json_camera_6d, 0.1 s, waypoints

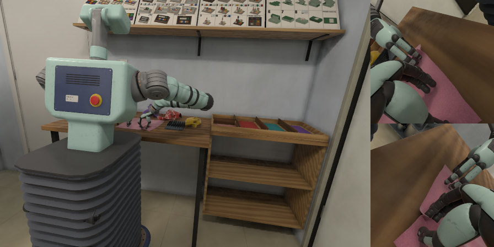R -253 26 1146, -6 96 27, -98 -11 16, 16, tips 14 30 102, 18 57 104, 4 61 104. L -400 4 1170, -6 96 27, -98 -10 17, 57, tips 12 -4 105, 18 -74 106, 3 -74 105. Base. Camera 1158, 6 -96 -27
{"right": {"position": [-0.253, 0.026, 1.146], "rotation": [-0.187, 0.257, -0.948, -0.980, -0.109, 0.164], "gripper": 0.016, "thumb": [0.014, 0.030, 0.102], "index": [0.018, 0.057, 0.104], "middle": [0.004, 0.061, 0.104]}, "left": {"position": [-0.400, 0.004, 1.170], "rotation": [-0.193, 0.255, -0.947, -0.980, -0.105, 0.171], "gripper": 0.057, "thumb": [0.012, -0.004, 0.105], "index": [0.018, -0.074, 0.106], "middle": [0.003, -0.074, 0.105]}, "base": [0.000, 0.000, 0.000]}

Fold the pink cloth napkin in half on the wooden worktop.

{"right": {"position": [-0.252, 0.028, 1.145], "rotation": [-0.188, 0.257, -0.948, -0.980, -0.107, 0.165], "gripper": 0.016, "thumb": [0.013, 0.024, 0.103], "index": [0.018, 0.058, 0.105], "middle": [0.004, 0.060, 0.105]}, "left": {"position": [-0.401, 0.003, 1.170], "rotation": [-0.192, 0.260, -0.946, -0.980, -0.101, 0.171], "gripper": 0.058, "thumb": [0.013, -0.004, 0.105], "index": [0.018, -0.075, 0.106], "middle": [0.003, -0.075, 0.105]}, "base": [0.001, 0.000, 0.000]}
